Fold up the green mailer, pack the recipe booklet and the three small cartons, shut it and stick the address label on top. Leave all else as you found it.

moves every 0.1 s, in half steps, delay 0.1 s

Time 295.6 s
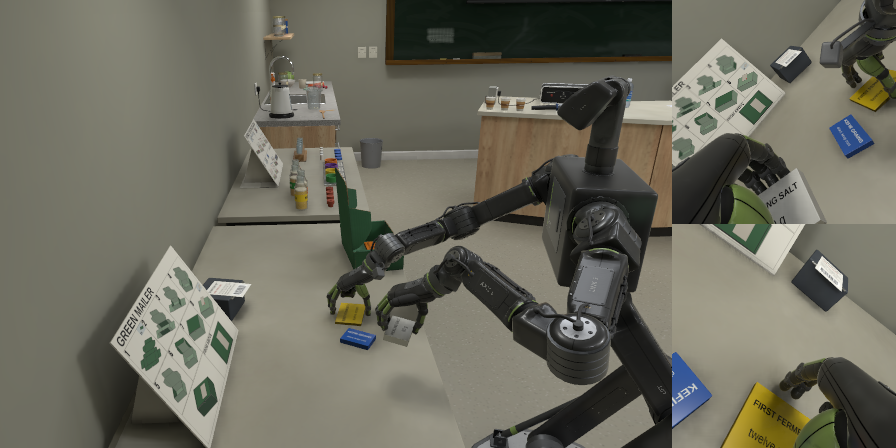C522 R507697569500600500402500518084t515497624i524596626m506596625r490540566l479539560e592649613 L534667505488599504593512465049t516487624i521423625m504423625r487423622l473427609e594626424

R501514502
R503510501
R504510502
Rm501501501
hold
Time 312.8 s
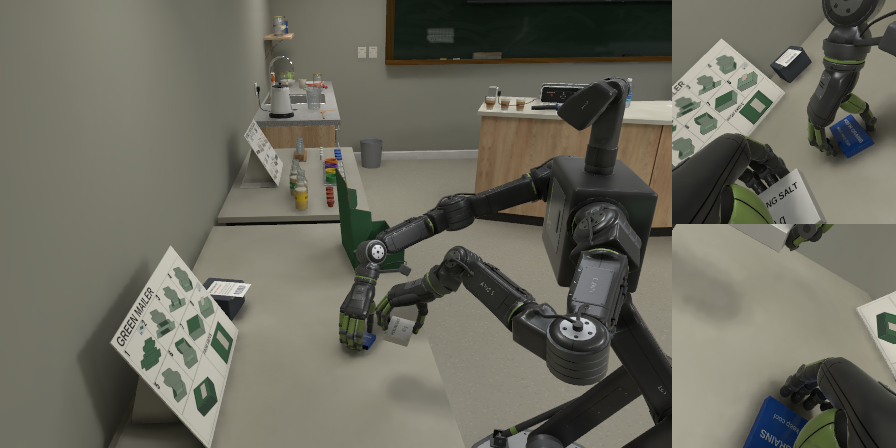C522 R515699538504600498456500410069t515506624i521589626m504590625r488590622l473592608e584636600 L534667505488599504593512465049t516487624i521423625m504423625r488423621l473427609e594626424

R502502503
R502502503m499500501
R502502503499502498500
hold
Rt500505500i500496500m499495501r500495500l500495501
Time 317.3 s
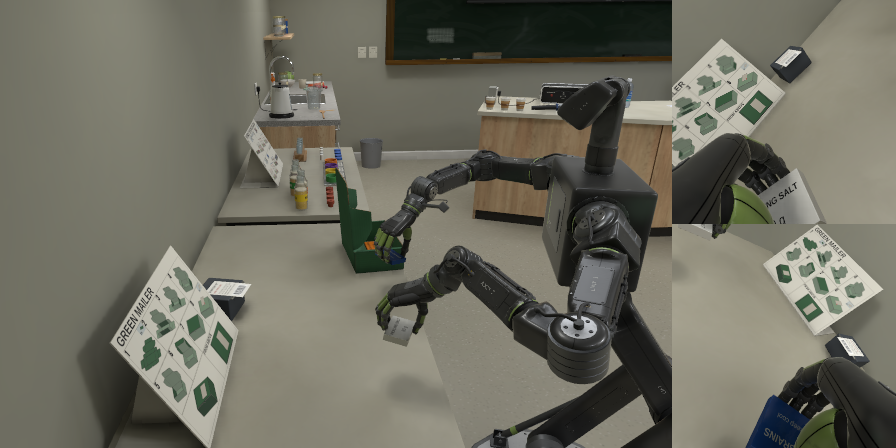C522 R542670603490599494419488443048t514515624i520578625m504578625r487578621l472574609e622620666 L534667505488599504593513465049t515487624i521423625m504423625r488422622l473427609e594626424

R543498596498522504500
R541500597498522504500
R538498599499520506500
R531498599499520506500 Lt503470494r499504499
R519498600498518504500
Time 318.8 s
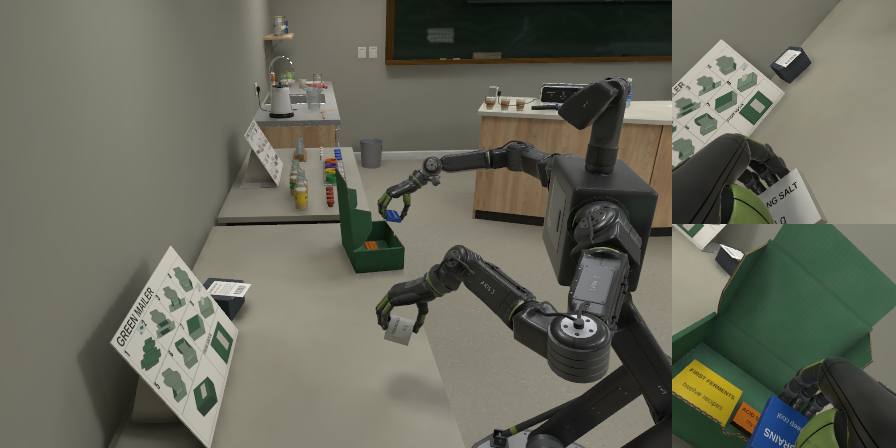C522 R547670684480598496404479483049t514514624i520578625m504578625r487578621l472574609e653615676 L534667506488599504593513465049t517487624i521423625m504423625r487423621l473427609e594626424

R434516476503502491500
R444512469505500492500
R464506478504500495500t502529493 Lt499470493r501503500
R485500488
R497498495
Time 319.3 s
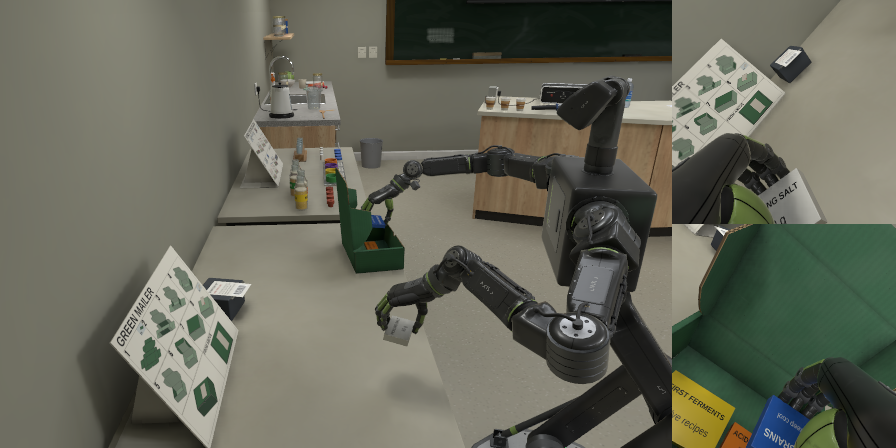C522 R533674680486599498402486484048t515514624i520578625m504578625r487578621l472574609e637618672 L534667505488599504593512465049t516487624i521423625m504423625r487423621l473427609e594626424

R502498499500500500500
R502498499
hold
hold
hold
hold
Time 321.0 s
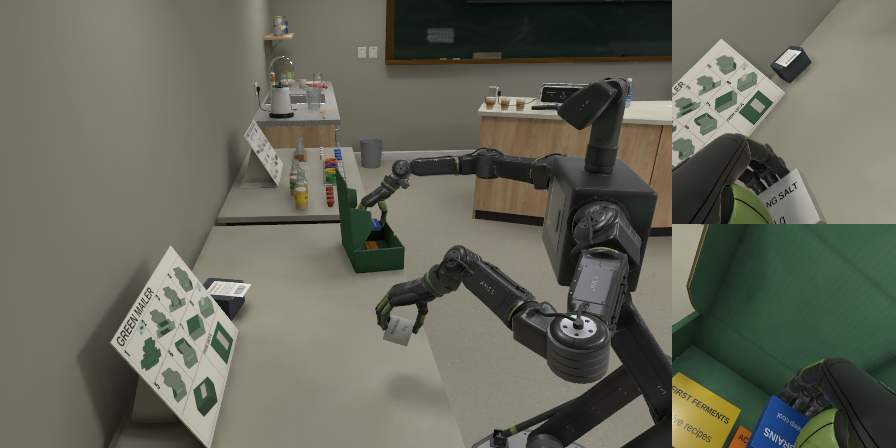C522 R529677679499600495401498484048t515514624i520578625m504578625r487578621l472574609e626619668 L534667505488599504593512465049t516487624i521423625m504423625r487423622l473427609e594626424

R502566499
R504560500500500500500
R503546498
R502528499
R501516497
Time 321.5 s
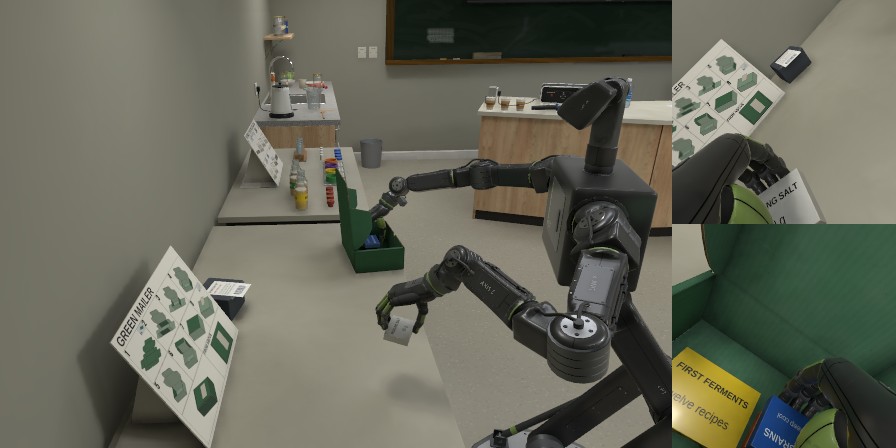C522 R529694679501600494401500483048t515514624i520578625m504578625r487578621l472574609e622627664 L534667506488599504593512465049t516487624i521423625m504423625r487423622l473427609e594626424

R502508499
hold
R502498499
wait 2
Rt501515498i500491499m500495499r500498500
Rt500501500i500499500m500499500r500500501
Rt500498500i500502500m500502500r500502500l500502500
Rt500497500i500504500m500504500r500505500l500505500
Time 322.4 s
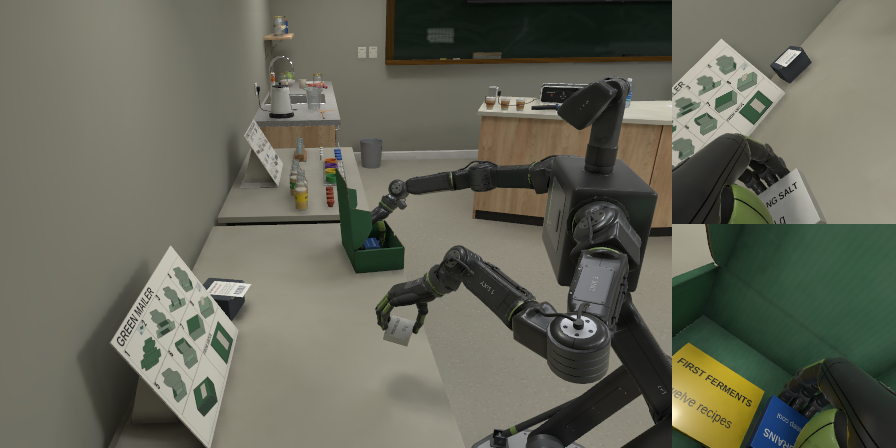C522 R529695679500600495401500483051t515512624i521579625m504578625r487578622l472574609e621629663 L534667505488599504593512465049t516487624i521423625m504423625r487423622l473427609e594626424

Rt500490500i500511500m500511500r500511499l500514500
Rt500488500i500512500m500512500r500510500l501514500
Rt500493500i500507500m500507500
Rt500499500
Rt500502500i500499500l500503499
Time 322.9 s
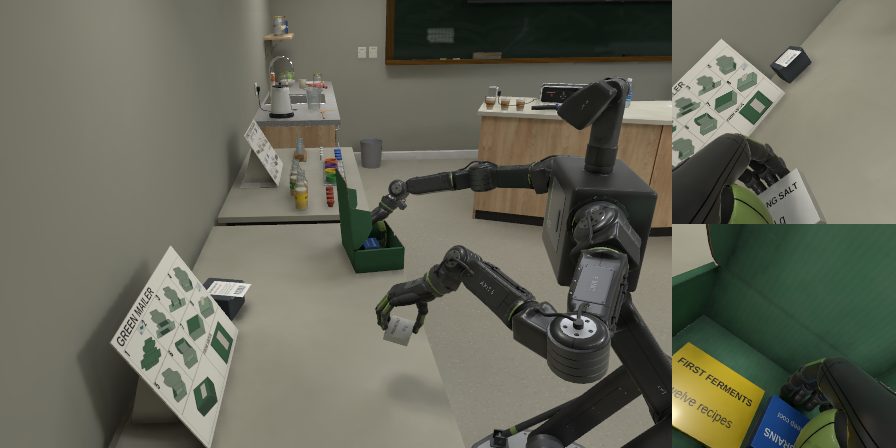C522 R529696679501600495401500483074t515502624i521591625m504590625r487590622l473590609e621629663 L534667505488599504593512465049t516487624i521423625m504423625r487423622l473427609e594626424

R502496499e497492499
R502488499
R502476499
R507462500500500504500
R511442502501500509500
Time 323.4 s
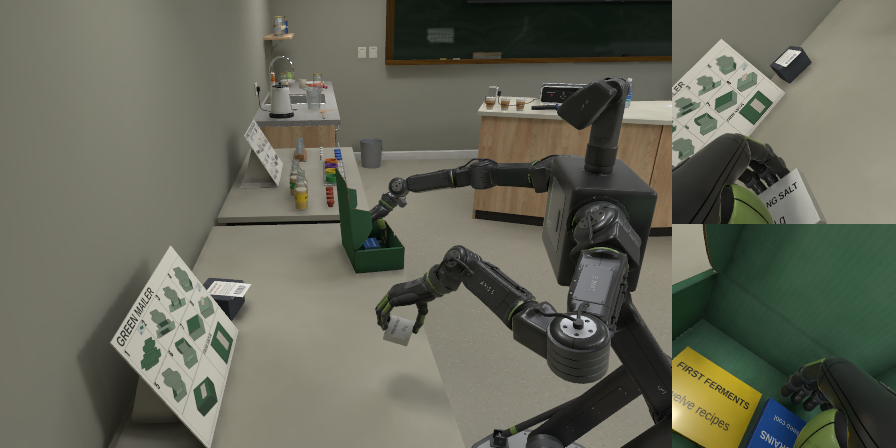C522 R529693679500600495401499483072t515503624i521590625m504590625r487590622l473592608e621627664 L534667505488599504593512465049t516487624i521423625m504423625r487423622l473427609e594626424

R519426504503500515500
R530420507503500519500
R544428517500502519500
R559444529499502517500
R567462523499500513500
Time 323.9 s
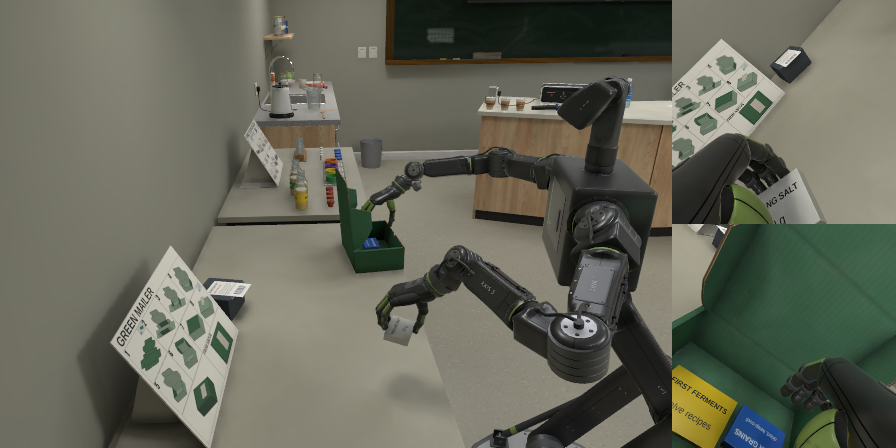C522 R537674682485599497402484484072t515503624i521590625m504590625r487590622l473592608e638620672 L534667505488599504593512465049t516487624i521423625m504423625r487423622l473427609e594626424

R564476504498502508500
R553484471498506504500
R540488436500508500500
R531492411501510497500
R525492403500512496500
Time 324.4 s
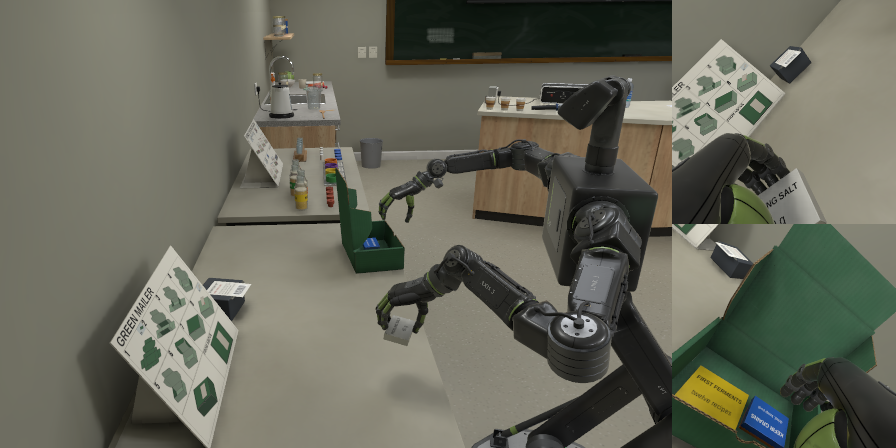C522 R551669675479598498403479489072t515503624i521590625m504590625r487590622l473592608e657614676 L534667506488599504593512465049t516487624i521423625m504423625r487423622l473427609e594626424

R523494399498512494500
R523496399498512494500
R524496401500512496500
R524496401500512496500e481502500
R524496404500510496500e471502500
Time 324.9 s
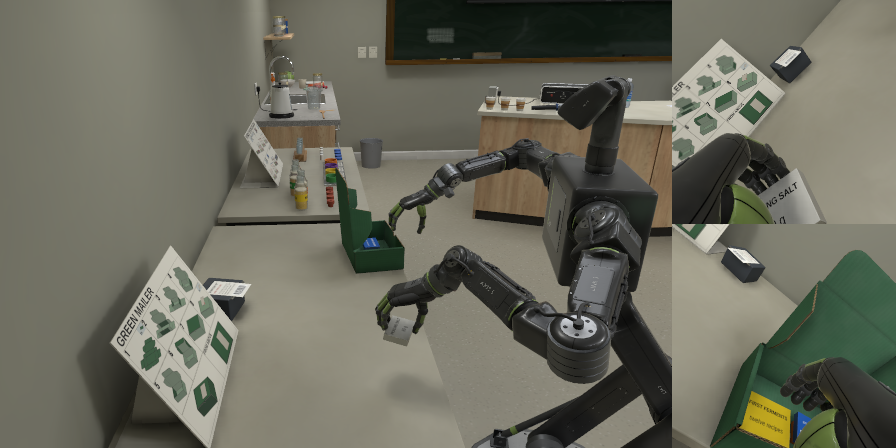C522 R557668647484599500401484500072t515503624i521590625m504590625r487590622l473592608e660613676 L534667505488599504593512465049t516487624i521423625m504423625r487423622l473427609e594626424

R523494411500510496500
R519494426500510496500
R514496448500506496500
R508498471
R504498488
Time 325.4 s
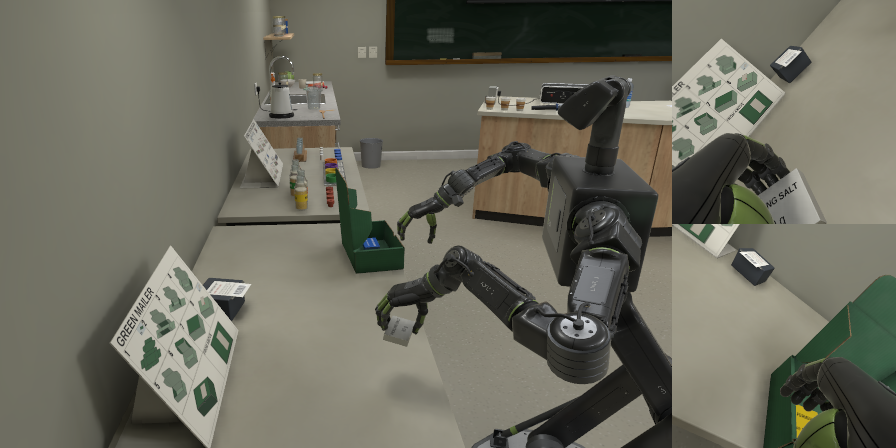C522 R561667628488599501401488508072t515503624i521590625m504590625r487590622l473592608e651616675 L534667505488599504593512465049t516487624i521423625m504423625r487423622l473427609e594626424

R502498496500500500500
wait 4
R503498501
hold
R503500501
hold
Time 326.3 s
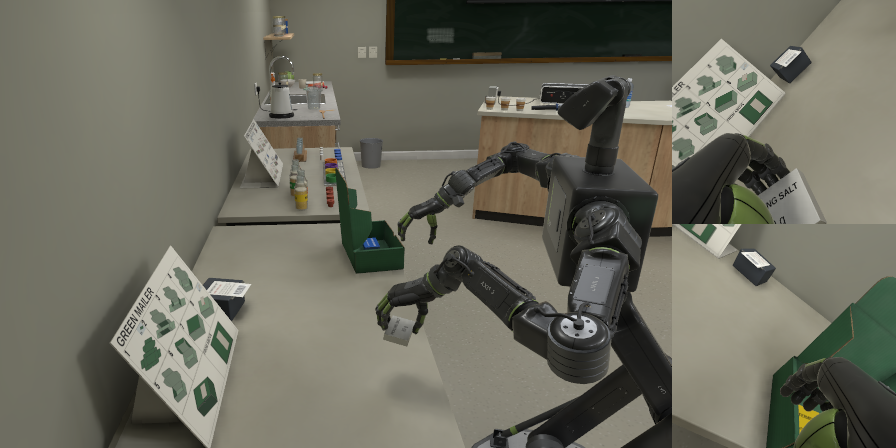C522 R562667627488599501401488508072t515503624i521590625m504590625r487590622l473592608e650616675 L534667505488599504593512465049t516487624i521423625m504423625r487423622l473427609e594626424

hold
hold
B500497501
B501491503
B501484506
B501478508
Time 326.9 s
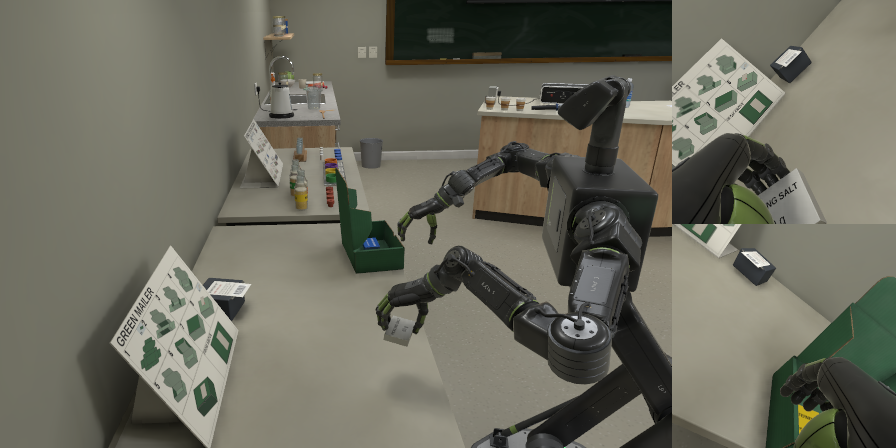C522 R561667628488599501401488507072t515503624i521590625m504590625r487590622l473592608e649616677 L534667506488599504593513465049t516487624i521423625m504423625r487423622l473427609e595626425

B502472510
B502466513
R501498502 B503461515
B503456516
B503452518
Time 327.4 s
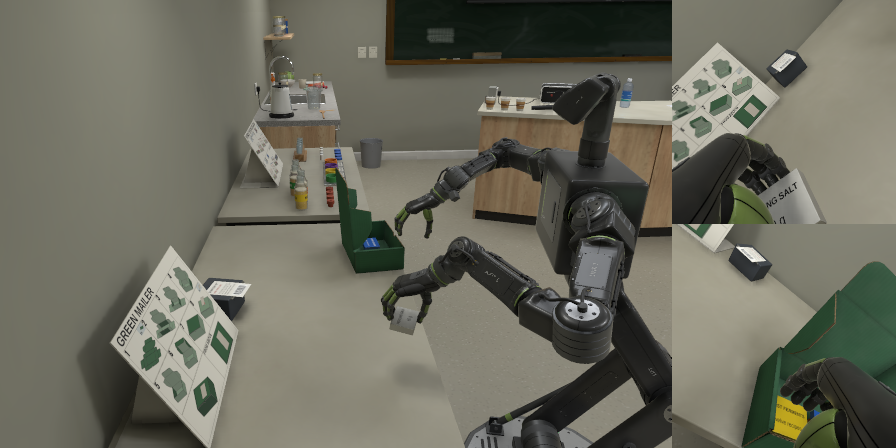C522 R560668640488599501401488503072t515503624i521590625m504590625r487590622l473592608e646616693 L538667517488599504594513469049t516487624i521423625m504423625r487423622l473427609e602626439

B504448520
B505444521
B505440522
B505438523
B505436524
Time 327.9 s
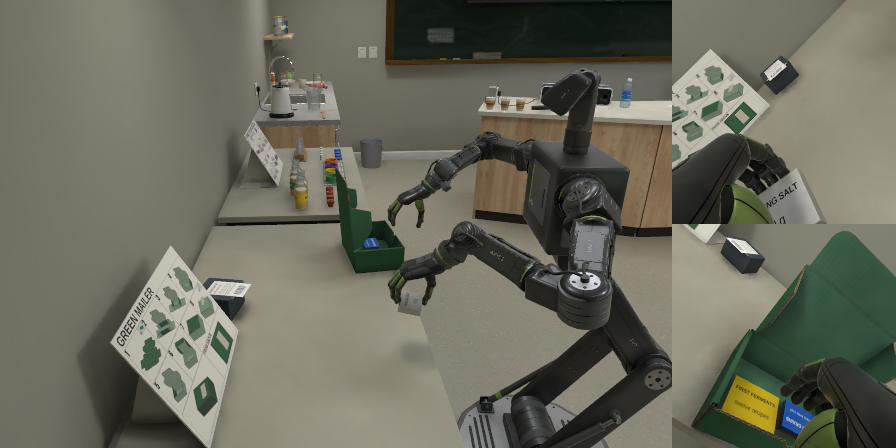C522 R557667662488599500401488496072t515503624i521590625m504590625r487590622l473592608e638616721 L544667538488599503596513477049t516487624i521423625m504423625r487423622l473427609e614626465

B505435524
B505434524
B505434524
B505434525
B505436524
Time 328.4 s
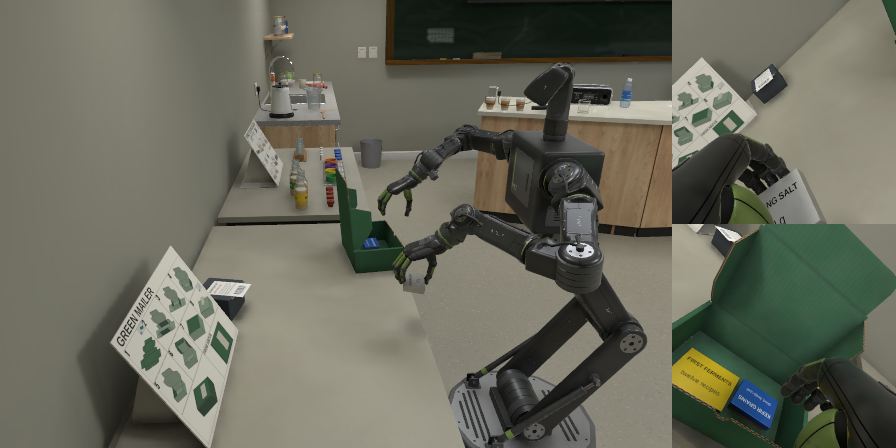C522 R550667689488599498402488486072t515503624i521590625m504590625r487590622l473592608e626616755 L549667564488599501598513486049t516487624i521423625m504423625r487423622l473427609e626626498

B505438523
B504440522
B504442522
B504446520
B504450519
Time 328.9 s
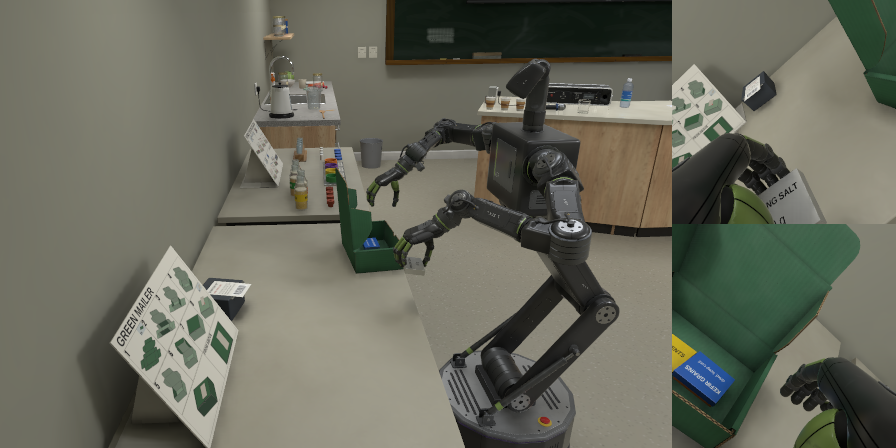C522 R542668713488599497403488478072t515503624i521590625m504590625r487590622l473592608e611616785 L552667589488599500599512495049t516487624i521423625m504423625r487423622l473427609e634626529

B503455517
B503459515
B503465513
B502471511
B501476509
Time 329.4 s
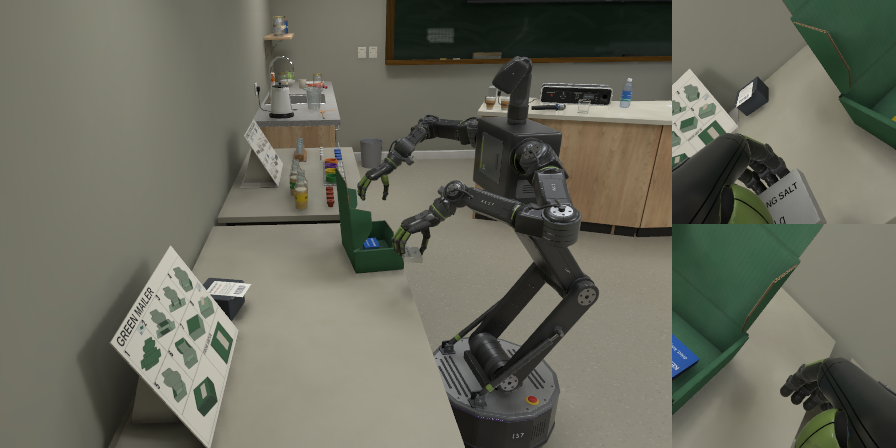C522 R534668730488599496405488471072t515503624i521590625m504590625r487590622l473592608e599616806 L553667606488599499599512501049t516487624i521423625m504423625r487423622l473427609e638626552

B501482507
B501489504
B500495501
hold
hold
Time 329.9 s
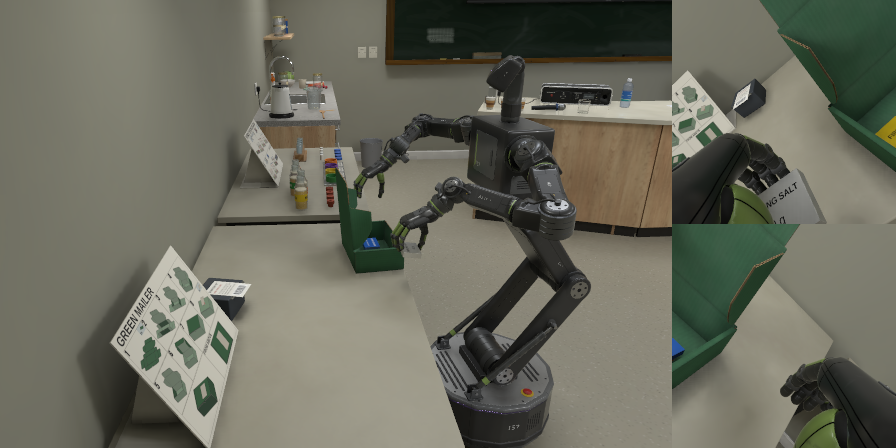C522 R531668736488599496406488469072t515503624i521590625m504590625r487590622l473592608e594616813 L552667613488599499599512503049t516487624i521423625m504423625r487423622l473427609e639626560

hold
hold
L503498515
L501498531499498503500
L500500552500496504500
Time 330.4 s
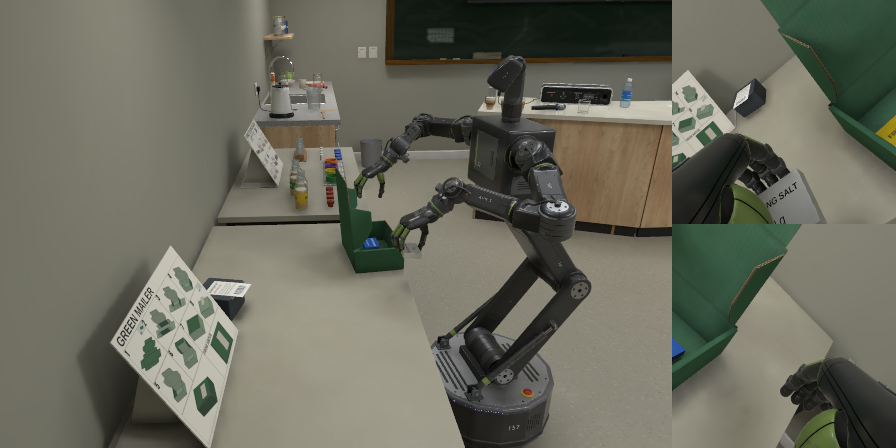C522 R531668735488599496406488470072t515503624i521590625m504590625r487590622l473592608e595616813 L553667613488599499599512503049t515487624i521423625m504423625r487423622l473427609e638627560

L502500573500494504500
L502500587499492506500
L501502594499492506500
L501504597499492506500
L500502595499492506500e414548573
